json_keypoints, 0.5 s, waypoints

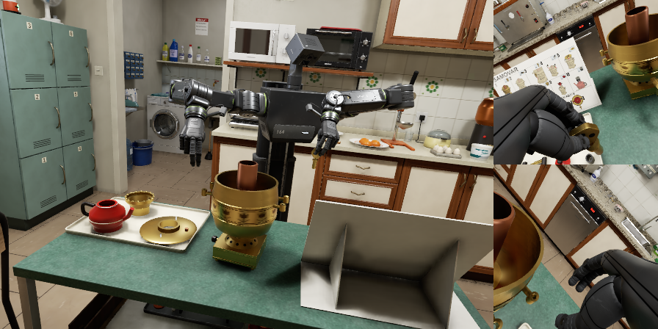R 565 -459 287, 1 1 -100, 98 -18 0, 36, tips 13 15 104, 20 64 105, 6 64 105, -8 34 55, -18 33 50. L 439 -28 288, -4 -25 -97, -99 14 0, 2, tips 13 -31 104, 21 -45 105, 4 -46 105, -9 -36 47, -18 -35 43. Base. Camera 1401 -517 532, -93 23 -29, 21 97 8
{"right": {"points": [564.5, -459.3, 406.7, 537.4, -453.7, 286.6, 592.9, -463.7, 286.8], "thumb": [12.6, 14.7, 104.4], "index": [19.9, 63.5, 105.0], "middle": [5.7, 64.0, 105.2], "ring": [-7.9, 33.6, 54.9], "little": [-18.0, 33.1, 50.0]}, "left": {"points": [443.3, 1.5, 404.1, 427.8, -26.6, 287.9, 449.9, -29.8, 287.9], "thumb": [12.5, -30.7, 104.4], "index": [20.8, -45.0, 105.5], "middle": [4.5, -46.4, 105.1], "ring": [-8.5, -36.2, 47.2], "little": [-18.1, -35.0, 42.8]}, "base": [0.0, 0.0, 0.000]}

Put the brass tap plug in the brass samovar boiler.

{"right": {"points": [564.3, -456.6, 407.6, 537.8, -451.4, 287.5, 592.5, -461.3, 287.8], "thumb": [12.9, 15.2, 104.7], "ring": [-7.9, 33.6, 55.0], "little": [-17.8, 33.1, 49.5]}, "left": {"points": [443.5, 4.0, 404.2, 429.1, -24.5, 288.1, 448.9, -27.5, 288.1], "thumb": [15.5, -53.0, 94.3], "index": [17.2, -32.9, 100.0], "middle": [4.6, -37.0, 100.6], "ring": [-8.7, -36.5, 47.1], "little": [-17.6, -34.5, 43.2]}, "base": [28.7, -31.9, -0.109]}
